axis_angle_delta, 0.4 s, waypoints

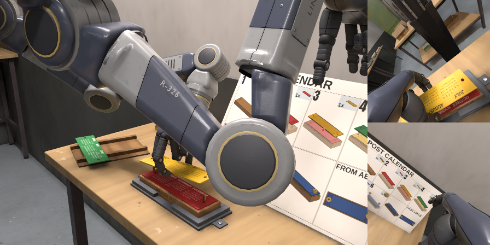R 411 -427 323, 0 0 -100, 100 0 0, 96, tips 15 -12 123, 24 105 124, 6 106 125, -10 40 66, -22 39 60. L 323 -129 82, 1 -8 -100, 100 6 0, 53, tips 15 -11 125, 23 -79 125, 6 -80 125, -10 -41 62, -22 -40 56. Base. Camera -132 -714 441, 60 73 -33, 77 -63 -1

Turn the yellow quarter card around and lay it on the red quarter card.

right position: 0.0 0.0 0.0; thumb: 0.0 0.0 0.0; index: 0.0 0.0 0.0; middle: 0.0 0.0 0.0; ring: 0.0 0.0 0.0; little: 0.1 0.0 0.0
left position: 0.0 -0.3 -0.4; rotation: -0.13 0.15 -0.98 2.5; gripper: 3.8; thumb: 0.0 -0.4 0.0; index: 0.0 0.1 0.0; middle: 0.0 0.1 0.0; ring: 0.0 0.0 0.0; little: 0.0 0.0 0.1
base: 0.0 0.0 0.0
